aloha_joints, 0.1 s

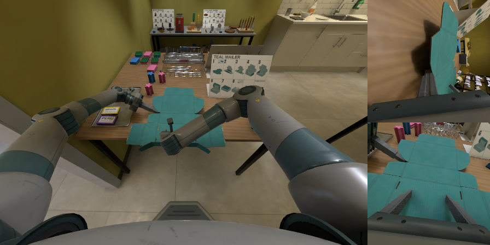R joints 78 5 -115 116 -154 97 -58, 560 46 802, 73 -1 -69, -1 -100 0, 112. L joints 68 35 -85 51 139 -67 -6, 730 187 800, -1 -82 -57, -1 -57 82, 0. Torso joints 679. Base. Head 0 50. Camera 132 1 1400, 64 0 -77, 0 -100 0
[1.179, 0.611, -1.475, 0.891, 2.425, -1.170, -0.105, 0.00, 1.366, 0.092, -2.009, 2.029, -2.679, 1.689, -1.019, 0.87, 0.679, 0.000, 0.000, 0.000, -0.001, 0.873]

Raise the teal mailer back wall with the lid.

[1.181, 0.609, -1.475, 0.886, 2.426, -1.173, -0.106, 0.00, 1.357, 0.093, -2.018, 2.015, -2.682, 1.673, -1.021, 0.87, 0.679, 0.000, 0.000, 0.000, -0.001, 0.873]
